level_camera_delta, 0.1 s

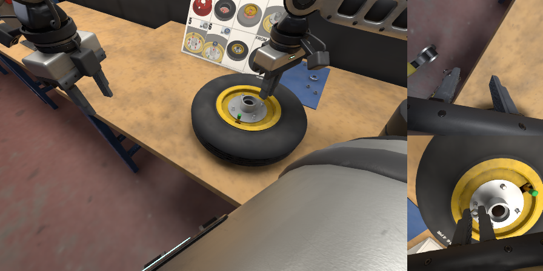R 164 291 349, 0 100 0, -82 0 -58, 12. L -234 256 283, 0 100 0, 30 0 95, 50. Base. Head -32 54. Camera 408, 0 81 59, 100 0 0

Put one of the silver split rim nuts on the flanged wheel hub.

R500503500500494500488 L500500500 B500500500
